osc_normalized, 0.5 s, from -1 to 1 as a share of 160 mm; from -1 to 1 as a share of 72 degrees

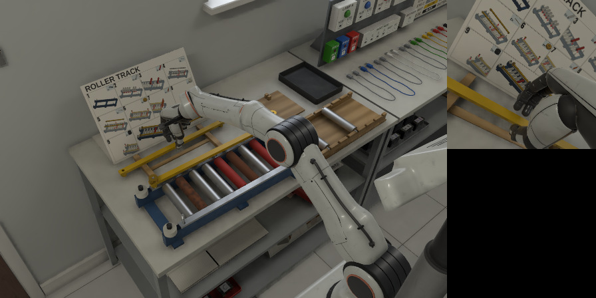R 888 49 54, 0 -1 -100, 100 -5 0, 28, tips 22 44 176, 34 93 177, 9 93 177, -14 57 92, -30 56 84. Base. Camera -125 565 1106, 58 -42 -70, -59 -81 0

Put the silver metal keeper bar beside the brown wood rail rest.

[-0.332, -0.039, 0.181, 0.004, -0.002, -0.389, 0.54, -0.012, -0.097, 0.027, 0.006, 0.031, 0.014, 0.000, 0.029, 0.016, 0.000, -0.002, 0.018, -0.005, -0.002, 0.020, 0.000, 0.000, 0.000]
